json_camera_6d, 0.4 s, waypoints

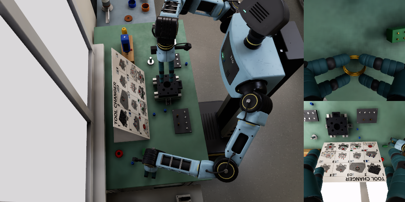R 52 -142 964, 2 41 91, 8 91 -41, 112, tips 19 -66 131, 19 66 131, -19 66 131, -19 -66 131. L 1 332 1234, 2 40 91, 17 -90 39, 11, tips 19 13 108, 19 -14 108, -19 -14 109, -19 15 108. Base. Camera 2106, -2 -41 -91
{"right": {"position": [0.052, -0.142, 0.964], "rotation": [0.997, -0.081, 0.010, 0.077, 0.909, -0.409], "gripper": 0.112, "thumb": [0.019, -0.066, 0.131], "index": [0.019, 0.066, 0.131], "middle": [-0.019, 0.066, 0.131], "ring": [-0.019, -0.066, 0.131]}, "left": {"position": [0.001, 0.332, 1.234], "rotation": [-0.985, -0.148, 0.091, 0.172, -0.903, 0.395], "gripper": 0.011, "thumb": [0.019, 0.013, 0.108], "index": [0.019, -0.014, 0.108], "middle": [-0.019, -0.014, 0.109], "ring": [-0.019, 0.015, 0.108]}, "base": [0.000, 0.000, 0.000]}

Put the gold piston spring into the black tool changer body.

{"right": {"position": [0.052, -0.142, 0.964], "rotation": [0.997, -0.080, 0.010, 0.077, 0.909, -0.410], "gripper": 0.112, "thumb": [0.019, -0.066, 0.131], "index": [0.019, 0.066, 0.131], "middle": [-0.019, 0.066, 0.131], "ring": [-0.019, -0.066, 0.131]}, "left": {"position": [0.020, 0.283, 1.170], "rotation": [-0.985, -0.148, 0.091, 0.172, -0.903, 0.394], "gripper": 0.008, "thumb": [0.019, 0.012, 0.107], "index": [0.019, -0.013, 0.108], "middle": [-0.019, -0.012, 0.107], "ring": [-0.019, 0.013, 0.108]}, "base": [0.000, 0.000, 0.000]}
